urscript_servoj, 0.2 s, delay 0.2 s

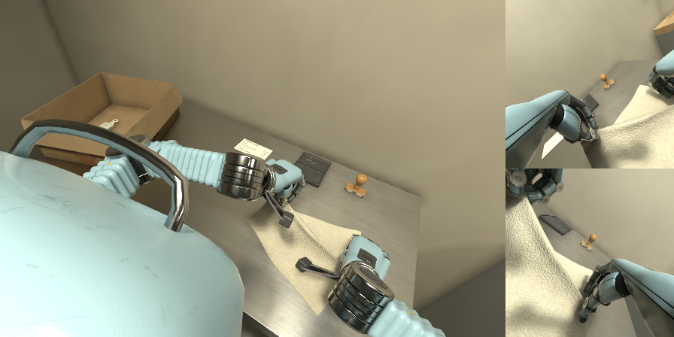R joints 60 77 -56 140 35 -83 87, 502 -190 920, 0 0 -100, 99 -13 0, 37, tips 16 62 127, 25 116 127, 7 116 127, -11 117 122, -28 120 106. L joints 76 43 -47 126 42 -101 71, 527 5 1008, 0 0 -100, -99 15 0, 0, tips 16 -82 125, 25 -97 126, 6 -99 127, -11 -95 123, -28 -98 106. Torso joints 330. Camera 135 -91 1462, 66 33 -68, 51 -85 9
servoj([1.0504, 1.3386, -0.9756, 2.4356, 0.6053, -1.4535, 1.5244]) # right
rq_move(167) # right
set_thumb([0.016, 0.062, 0.127]) # right
set_index([0.025, 0.116, 0.127]) # right
set_middle([0.007, 0.116, 0.127]) # right
set_ring([-0.011, 0.117, 0.122]) # right
set_little([-0.028, 0.120, 0.106]) # right
servoj([1.3236, 0.7507, -0.8176, 2.1970, 0.7252, -1.7656, 1.2474]) # left
rq_move(255) # left
set_thumb([0.016, -0.082, 0.125]) # left
set_index([0.025, -0.097, 0.126]) # left
set_middle([0.006, -0.099, 0.127]) # left
set_ring([-0.011, -0.095, 0.123]) # left
set_little([-0.028, -0.098, 0.106]) # left
set_torso([0.330])

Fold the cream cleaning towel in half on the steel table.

servoj([1.0358, 1.3327, -0.9837, 2.4301, 0.5828, -1.4459, 1.5276]) # right
set_index([0.025, 0.117, 0.128]) # right
set_little([-0.027, 0.119, 0.106]) # right
servoj([1.3236, 0.7505, -0.8177, 2.1959, 0.7251, -1.7649, 1.2469]) # left
set_thumb([0.017, -0.081, 0.124]) # left
set_index([0.024, -0.097, 0.127]) # left
set_middle([0.006, -0.100, 0.127]) # left
